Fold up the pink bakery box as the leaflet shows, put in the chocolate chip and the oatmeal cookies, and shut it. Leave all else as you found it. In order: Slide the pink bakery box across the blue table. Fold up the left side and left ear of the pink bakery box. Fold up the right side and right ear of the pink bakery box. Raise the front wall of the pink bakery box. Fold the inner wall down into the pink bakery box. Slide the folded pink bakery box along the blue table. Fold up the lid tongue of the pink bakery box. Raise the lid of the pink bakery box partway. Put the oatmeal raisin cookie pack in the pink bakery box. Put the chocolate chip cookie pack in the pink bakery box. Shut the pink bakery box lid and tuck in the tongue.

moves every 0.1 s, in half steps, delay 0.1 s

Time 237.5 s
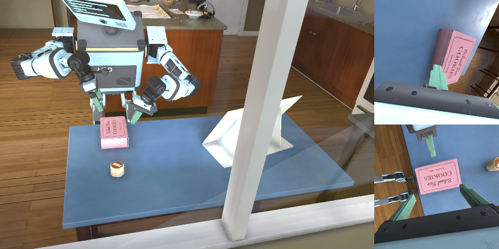C532 R418675562533594508525500403110e330646583 L451702569451586487416450478000e518680635

L503486503
L507474504500500500516
L510466508
L511462512500502500524
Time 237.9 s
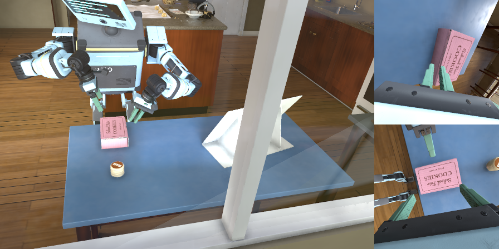C532 R418675562533594508525500403110e330646583 L451700569451586487416450479015e519679635

L514456513
L514452515500500500536
L514450515
L514450513500500500536
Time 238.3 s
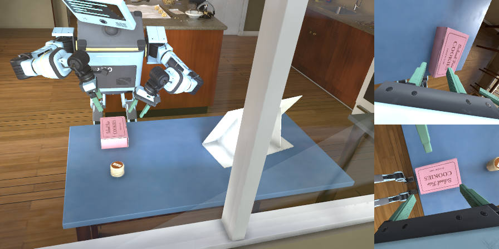C532 R418675562533594508525500403110e330646583 L454690572451586487416450479058e521675636

L512454513
L514458513502500499526
L514464513
L511468510500500500500
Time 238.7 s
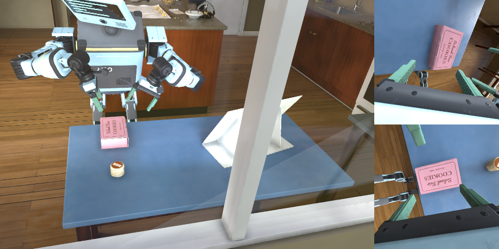C532 R418675562533594508525500403110e330646583 L457680575451586488416450479108e523670636

L506482507
hold
hold
hold
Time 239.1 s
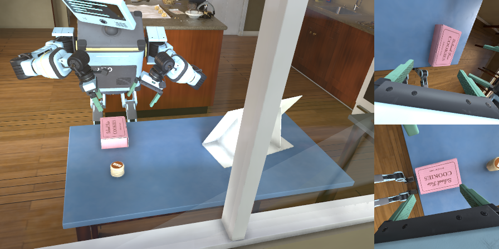C532 R418675562533594508524500403110e330646583 L459675576451586488416450479110e524668636

hold
hold
hold
hold
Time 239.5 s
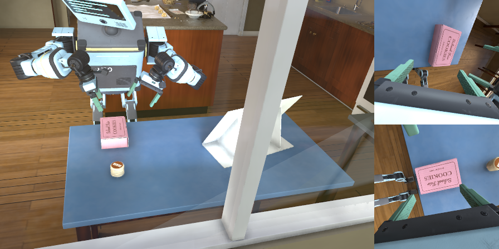C532 R418675562533594508525500403110e330646583 L459675576451586488416450479110e524668636

hold
hold
hold
hold
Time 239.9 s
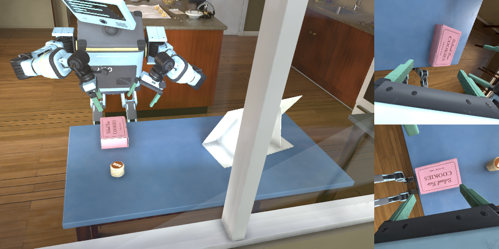C532 R418675562533594508525500403110e330646583 L459675576451586488416450479110e524668636

done
